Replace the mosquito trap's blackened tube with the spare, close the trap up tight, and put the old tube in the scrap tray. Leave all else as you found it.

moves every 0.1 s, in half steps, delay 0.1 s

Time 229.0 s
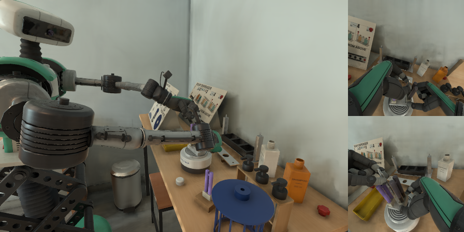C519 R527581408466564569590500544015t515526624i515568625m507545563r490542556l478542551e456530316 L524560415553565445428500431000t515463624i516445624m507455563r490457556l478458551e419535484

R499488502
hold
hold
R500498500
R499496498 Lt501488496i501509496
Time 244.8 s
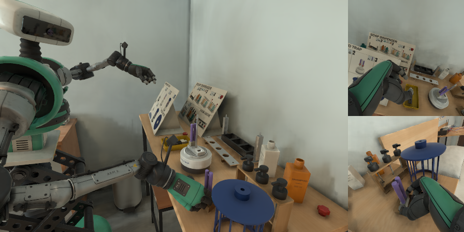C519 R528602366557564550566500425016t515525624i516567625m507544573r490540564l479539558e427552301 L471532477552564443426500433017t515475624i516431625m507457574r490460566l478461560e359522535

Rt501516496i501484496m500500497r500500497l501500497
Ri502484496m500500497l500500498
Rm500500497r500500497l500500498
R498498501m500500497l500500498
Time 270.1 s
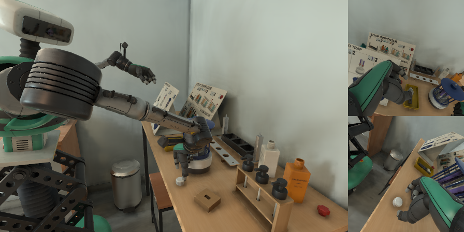C519 R507599387499600500467500594036t515512624i515581625m507544574r490540566l479539560e459513321 L471532477552564443426500433017t515475624i516431625m507457574r490460566l478461560e359522535

hold
hold
Rt500499500i500502500m500500501
Rt500494501i502508501m499501512
Rt500486501i505515501m498514535
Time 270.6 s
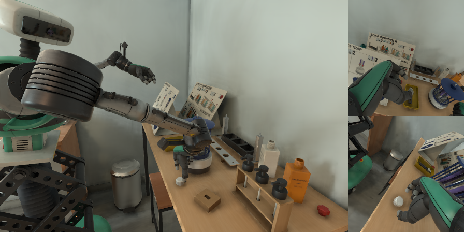C519 R507600387500600500467500594037t514511624i515583625m507544575r490540566l479539560e459514321 L471532477552564443426500433017t515475624i516431625m507457574r490460566l478461560e359522535

Rt501480500i506517500m499536547
Rt501483498i507516498m501557536
Rm502548516
Rm501529502
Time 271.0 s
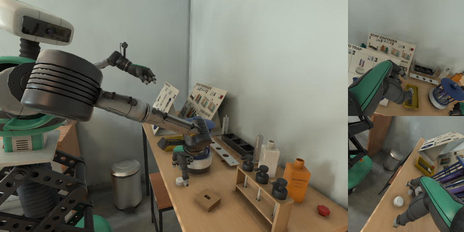C519 R507600387500600500467500594096t515489623i523604625m506596626r490540566l479539560e459514321 L471532477552564443426500433017t515475624i516431625m507457574r490460566l478461560e359522535

Rm500510499
hold
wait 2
Rt500509501i500495501m500496500
Rt500515501i500489501m500490500
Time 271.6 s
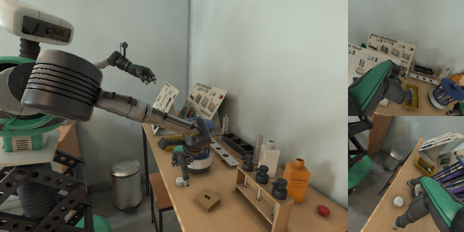C519 R507600387500600500467500594096t515488623i524605625m506606625r490540566l479539560e459514321 L471532477552564443426500433017t515475624i516431625m507457574r490460566l478461560e359522535

Rt500515501i500489500m500488500
R500500500t500513500i500493499m500488500
R500508500t499513500i500493499m500488500
R498518501t499514500i500489500m500488500
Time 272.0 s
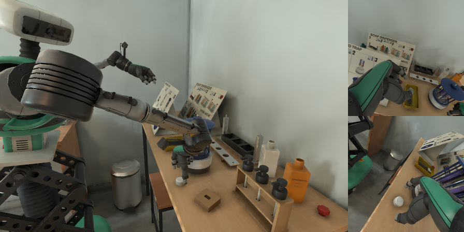C519 R507600387500600500467500594073t516505624i524592626m506594625r490540566l479539560e459514321 L470532477552564443426500433017t515475624i516431625m507457574r490460566l478461560e359522535

R498528501t500507500i500489500m500488500
R501532502t500503500i500488500m500489500
R501530502t500502500i500495500m500495500
R500522500t500505500i500494500m500494500
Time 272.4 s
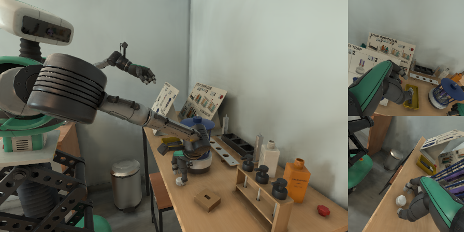C519 R507606387499600500467500594046t515516624i524577626m506577625r490540566l479539560e461516323 L470532477552564443426500433017t515475624i516431625m507457574r490460566l478461560e359522535

R500512500t500510500i500491500m500490500
Rt500510500i500488500m500489500
Rt500502500i500498500m500499500l500500499
Rt501507499i500496499m500497499r500501498l500501498
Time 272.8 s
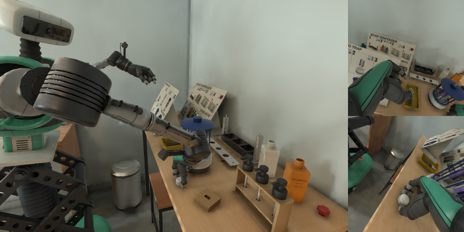C519 R507608387500600500467500594028t515525624i524569626m506568625r490540566l479539560e462517324 L471532477552564443426500433017t515475624i516431625m507457574r490460566l478461560e359522535

Rt501512497i499494498m500495498r500500497l501500497
Rt501515496i499492498m500492497r500500497l501501497
Ri499492498r500500497
Rt501512497m500494498r500500497l501500498
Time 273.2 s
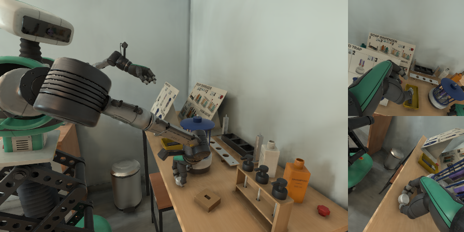C519 R507608387500600500467500594023t515528624i524567625m506566625r490540563l479539557e462517324 L471532477552564443426500433017t515475624i516431625m507457574r490460566l478461560e359522535

Rt501507499i499494499m500496500r500500497l500500498
Rr500500497l500500498
R500496500t501508498l500500498
R500486500m500497499r500501497l500501498
